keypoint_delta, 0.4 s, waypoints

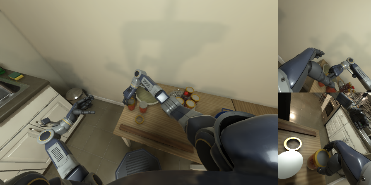R -68 637 405, 0 100 0, -76 0 -65, 63, tips 15 8 124, 24 87 125, 6 86 125, -10 43 56, -22 42 51. L -285 488 289, 92 7 40, 40 0 -92, 96, tips 15 12 123, 21 -106 124, 4 -106 125, -12 -107 121, -27 -103 103. Base. Camera 742, 0 79 61, 100 0 0

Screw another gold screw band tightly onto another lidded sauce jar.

R501503498505499450495500553t502535493i498481498m500483497r500499500l500500500 L500500500500500501500500501t500500500i500501500m500501500r500500500l500499499 B500500500
